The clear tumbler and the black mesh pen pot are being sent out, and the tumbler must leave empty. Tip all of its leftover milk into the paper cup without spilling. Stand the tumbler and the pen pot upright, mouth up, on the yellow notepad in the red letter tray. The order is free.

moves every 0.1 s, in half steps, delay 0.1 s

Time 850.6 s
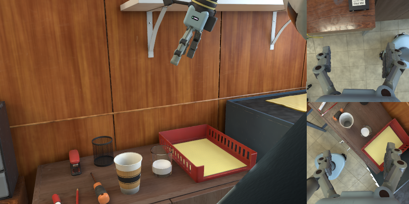C515 R517517428463590524536490593104e614459438 L405561297486590541597504523104e482538246

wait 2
R496500504500500502500
R491502507501502506500
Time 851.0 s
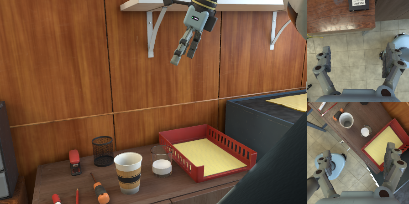C515 R517517428463590524536490593104e614459438 L405561297486590541597504523104e482538246

R485506513503502508500
R480508518503502512500e502544504 Le500500502
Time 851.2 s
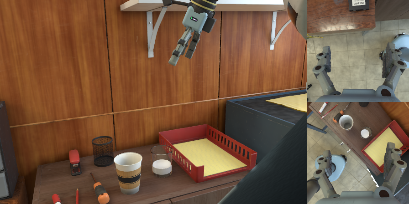C515 R516517429462589525537490593104e614461438 L405562297486590541597504523104e482538246

R474510524505504514500e502568504 Le500500498
R469512527506508519500e500580500 Le500500502
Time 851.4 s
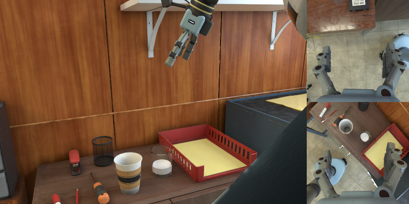C515 R513518432457586526538491592104e614465439 L405562297486590541597504523104e482538246

R469516533506510521500e498584496
R469518535506512521500e497596492
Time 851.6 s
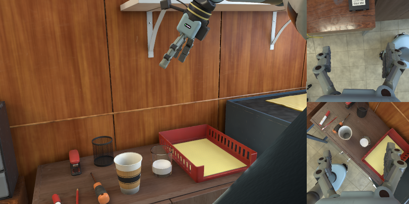C515 R511519434453584529541491591104e614474439 L405562297486590541597504523104e482538246

R469522537508516523500
R470524540508518523500
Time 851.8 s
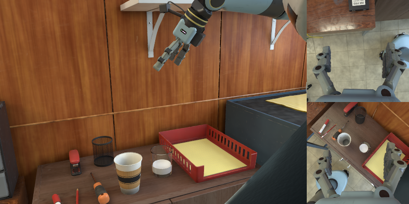C515 R506522439447578534546493588104e614484438 L405561297486590541597504523104e482538246

R474530540508522523500
R478536538508526521500
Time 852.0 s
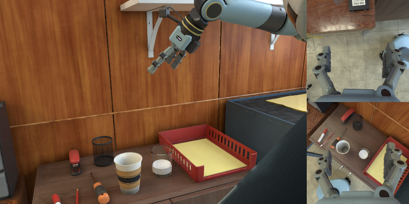C515 R503525444443572539553495585104e613495436 L405561297486590541597504523104e482538246

R485540533506528519500
R491544529506530519500
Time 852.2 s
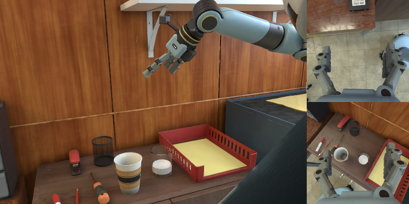C515 R501528447442568545559497581104e611509431 L405562297486590541597504523104e482538246

R498550524507532515500
R503554516505534512500
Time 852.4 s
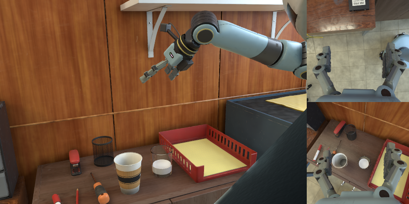C515 R500533450443564552567500574104e609520424 L405562297486590541597504523104e482538246

R507554509503534508500
R512556499503532506500
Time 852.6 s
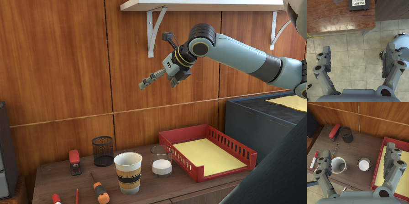C515 R500541452449560561578503563104e605532415 L405562297486590541597504523104e482538246

R515556491502530502500
R515552485500530500500
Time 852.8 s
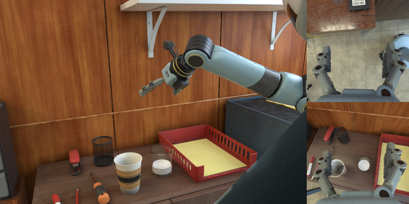C515 R502547452455559567584504554104e602540406 L405562297486590541597504523104e482538246

R514548479500528500500
R514544475500526498500
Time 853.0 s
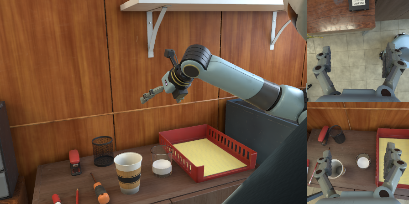C515 R503552450462559571590504544104e598547396 L405561297486590541597504523104e482538246

R516538473500522496500
R514532475500518496500
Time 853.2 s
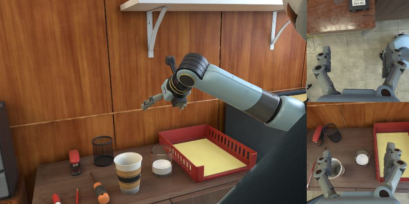C515 R505557447469559574593503536104e594552387 L405562297486590541597504523104e482538246

R510524477498514496500
R508518481498512496500
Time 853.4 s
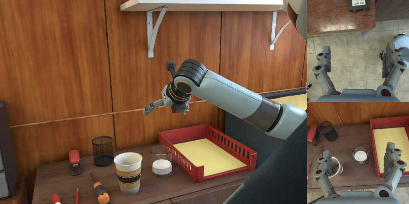C515 R506560445475560576595501530104e592554379 L405562297486590541597504523104e482538246

R505512486500510498500
R503508490
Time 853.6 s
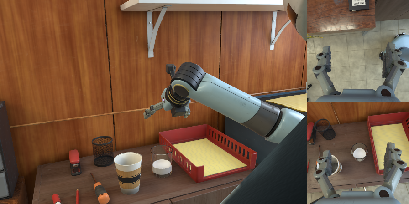C515 R507562443479560577596500526104e589555374 L405562297486590541597504523104e482538246

hold
hold
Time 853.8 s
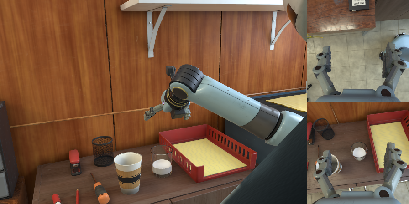C515 R507563442480560577597500525104e588556372 L405562297486590541597504523104e482538246

hold
R502502500 L500502498
R502512500e500512502 L500512498e500512500
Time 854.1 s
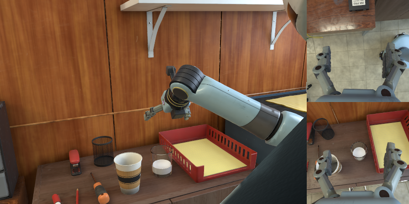C515 R507563442480560577597500525104e589556372 L405562297486590541597504523104e482538246

R502528500e498528502 L502528500e500528500
R500542500e498540500 L502542500e502542500
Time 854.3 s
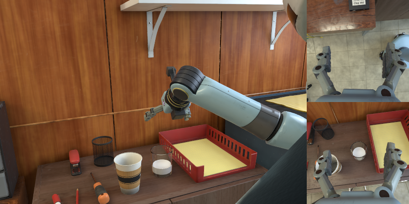C515 R507564442480560577597500525104e589557372 L405563297486590541597504523104e482539245

R500552500e500542498 L500550500e502546500
R500550500e500542498 L500550500e502544500
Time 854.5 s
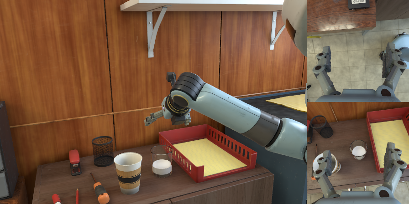C515 R507569442480560577597500525104e589561371 L405567297487590541597504523104e482543245

R500542500500500500500e498540500 L500542500e500542500
R502540498e498540502 L500540500e500542500
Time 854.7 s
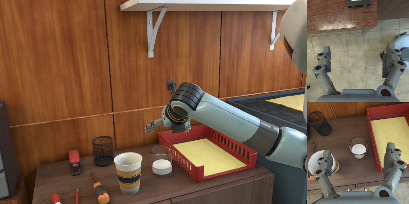C515 R507575442480560577597500525104e589566371 L405573297487590541597504523104e482548245

R502540498e500542502 L500540500e500542500
R500542500e500542502 L502542500e500542500
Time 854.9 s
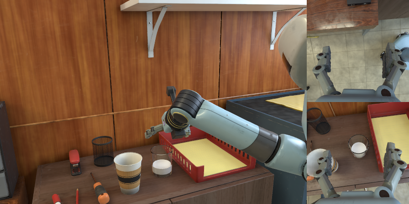C515 R507579442480560577597500525104e589570371 L405578297486590541597504523104e482553245

R500538500e498540502 L500538500e498542500
R500534500e498540504 L500534500e498540500
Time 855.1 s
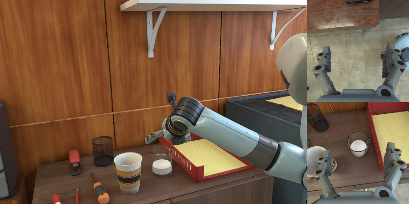C515 R507582442480561577597500525104e589575371 L405581297486590541597504523104e482558245

R500526500e495540506 L500524500e494538499
hold
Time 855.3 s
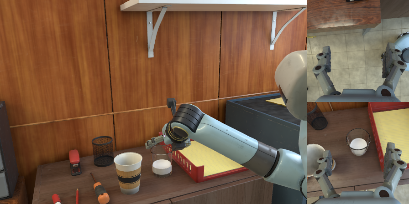C515 R507588442480561577597500525104e589579371 L405587297486590541597504523104e482562245

hold
hold
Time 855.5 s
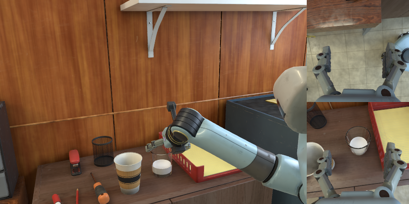C515 R507589442480560577597500525104e589582372 L405588297487590541597504523104e481565245

hold
hold
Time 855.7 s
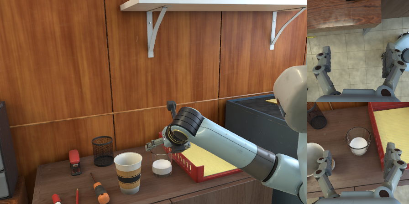C515 R507589442480560577597500525104e589582372 L405588297486590541597504523104e481565245

R499512508500502500496
R496526518500506500500
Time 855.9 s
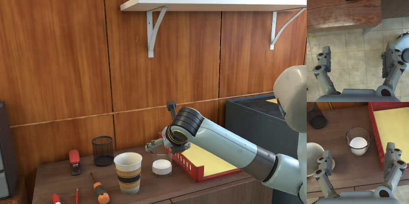C515 R507589442480560577597500525104e589582372 L405588297486590541597504523104e481565245

R491544533498510500500
R488556545498510500500
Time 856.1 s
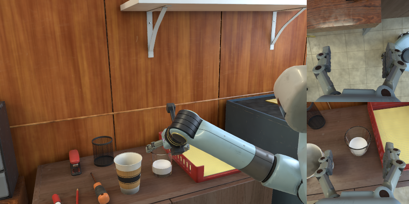C515 R507592444482561577597500523100e588582373 L405588297486590541597504523104e481565245

R489558551500508500500
R491552551500506500500
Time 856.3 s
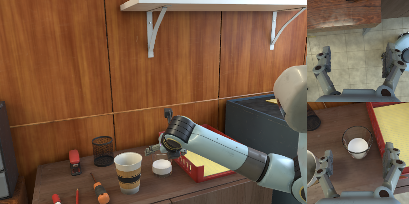C515 R505596448484561578598500520100e586581376 L405588297486590541597504523104e481565245

R494540544
R495528534
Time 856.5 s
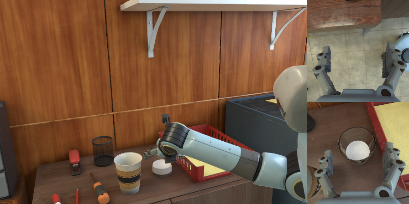C515 R504603453487561578599500517100e584581379 L405588297486590541597504523104e481565245

R496516522
R499510512
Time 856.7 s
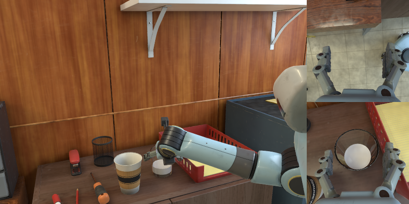C515 R504607458487561578599500516100e583580382 L405588297486590541597504523104e481565245

hold
hold
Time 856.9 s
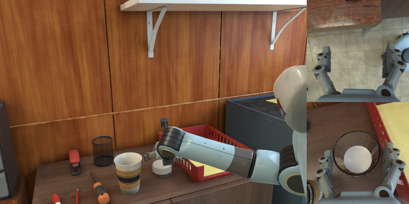C515 R503608460487561578599500516100e583580383 L405588297486590541597504523104e481565245

R500500500500500500461
hold
hold
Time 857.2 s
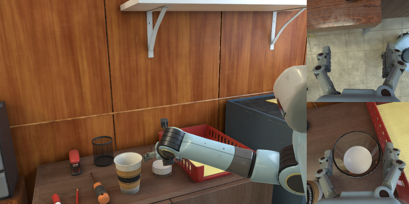C515 R503609460487561578599500516100e583580383 L405588297486590541597504523104e481565245

hold
hold
hold
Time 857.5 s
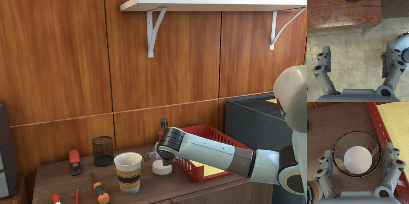C515 R503609461487561578599500516100e583580383 L405588297486590541597504523104e481565245

hold
hold
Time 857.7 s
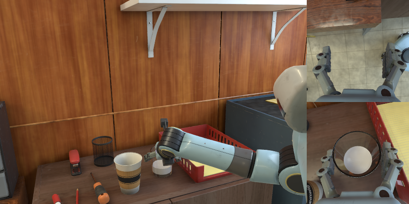C515 R503609460487561578599500516093e583580383 L405588297486590541597504523104e481565245

hold
hold
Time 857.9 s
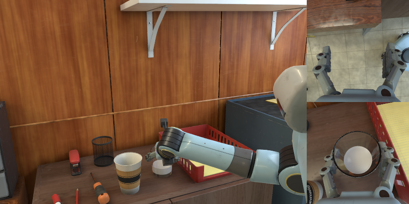C515 R503609460487561578599500516081e583580383 L405588297486590541597504523104e481565245

hold
hold
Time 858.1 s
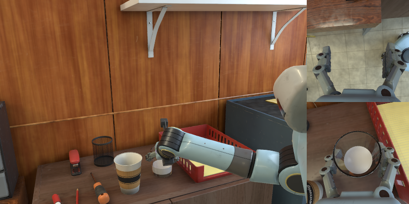C515 R503609460487561578599500516077e583580383 L405588297486590541597504523104e481565245

R502492500
R502484500
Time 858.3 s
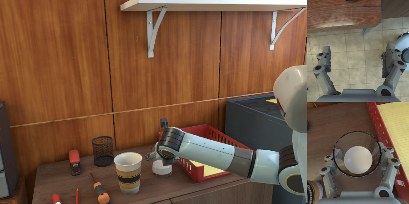C515 R503609460487561578599500516077e583580383 L405588297486590541597504523104e481565245

R496464498500502500500
R493448493500504502500
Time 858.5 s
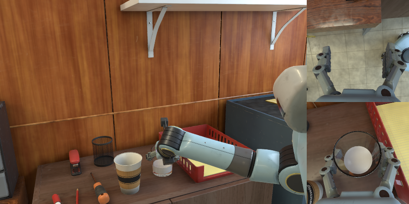C515 R503608461487561578599500516077e583579383 L405588297486590541597504523104e481565245

R487428491498508504500 L500500498
R481414488498512504500
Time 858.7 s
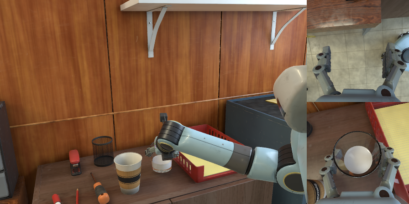C515 R503602460488562578599500515077e582579384 L405588297486590541597504523104e481565245

R475402484496516504500
R472400479495518506500
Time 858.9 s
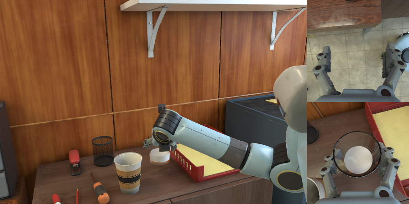C515 R501594459490562577599502511077e577579385 L405588297486590541597504523104e481565245

R466406477495520508500
R460418472493522507500
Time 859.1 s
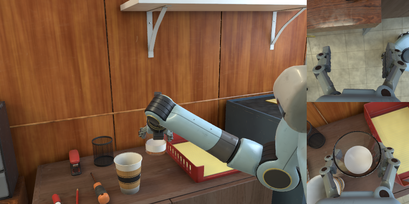C515 R498583457494564577600504504077e569577385 L405588297486590541597504523104e481565245

R449438465491524509500
R439458458491528509500
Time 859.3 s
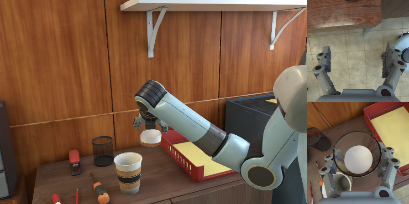C515 R494574454499566575600506496077e559575383 L405588297486590541597504523104e481565245

R430476452491530509500
R425490445491532511500
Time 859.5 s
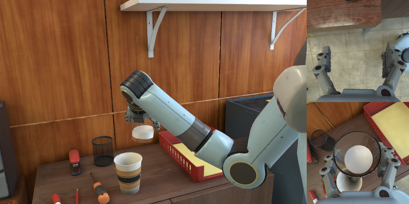C515 R489571451503568573599509488077e547572380 L405588297486590541597504523104e481565245

R423500445489532513500
R427508445489532513500
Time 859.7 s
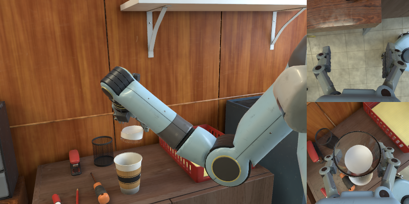C515 R481569445509571570596512476077e537567375 L405588297486590541597504523104e481565245

R432524450489530511500
R440542454489528511500
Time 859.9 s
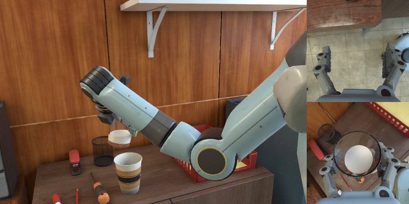C515 R471570438516575565591515460077e528561372 L405588297486590541597504523104e481565245

R449560463489526513500
R461570468489524515500
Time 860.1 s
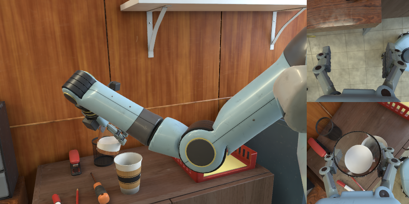C515 R464575433520577560585517450077e523556371 L405588297486590541597504523104e481565245

R474562476488518517500
R483544484488514521500
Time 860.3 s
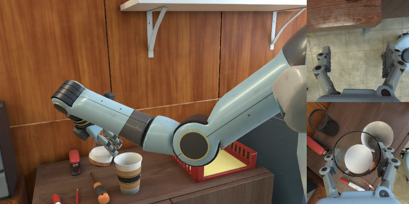C515 R459583429522580555579519441077e520553372 L405588297486590541597504523104e482565245

R497522494488508527500
R506506499487504531500
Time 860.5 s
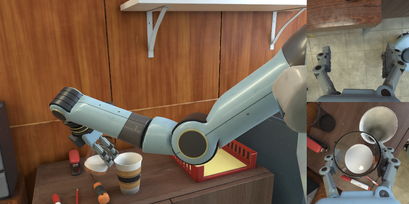C515 R457588427519584551574522436077e521553372 L405588297486590541597504523104e481565245

R512494503487500531500
R512490505490500525500
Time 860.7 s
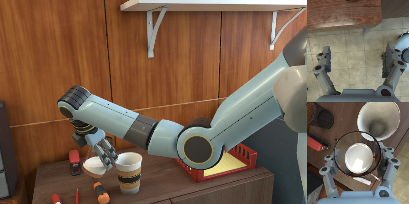C515 R457589427510588546570527434077e524557373 L405588297487590541597504523104e481565245

R508492503494500518500
R506494503497500512500
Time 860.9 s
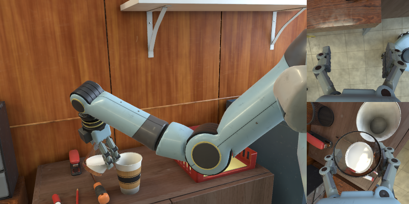C515 R459588428501591542567531433077e528560374 L405588297487590541597504523104e481565245

R504496500497500506500
hold
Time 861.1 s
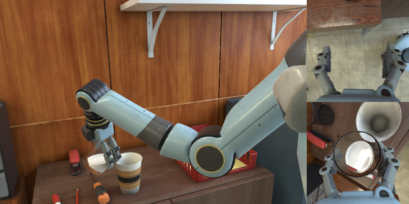C515 R459588428497591541566533432077e530562375 L405588297487590541597504523104e481565245

hold
R502496500500500504500
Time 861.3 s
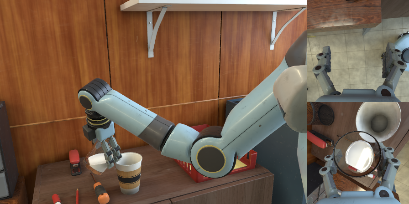C515 R459588428496591541565533432077e531562375 L405588297486590541597504523104e481565245

R502494500497500510500
R504494500495500516500
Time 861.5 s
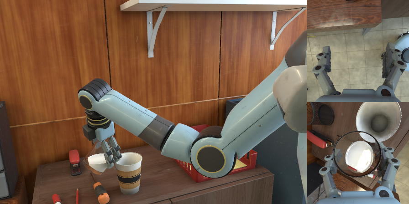C515 R459588428495591541565534432077e531562375 L405588297486590541597504523104e481565245

R506492501492500519500
R506492501492500521500
